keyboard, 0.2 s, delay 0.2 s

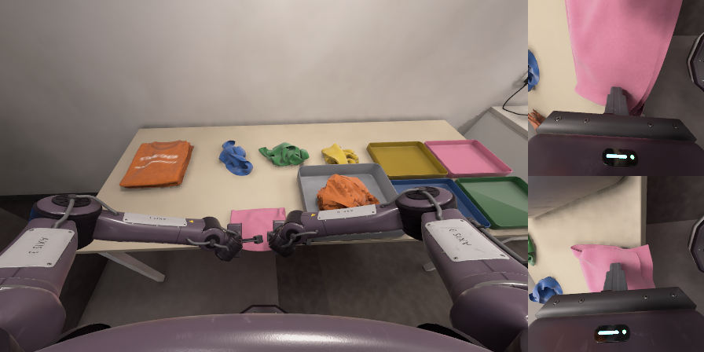R 49 735 313, 0 86 51, 0 51 -86, 0. L -110 736 301, 0 86 50, 1 50 -86, 0. Base. Head 0 50. Camera 754, -1 77 64, 100 1 0

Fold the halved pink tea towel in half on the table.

R> d1 s3 L> a1 s3
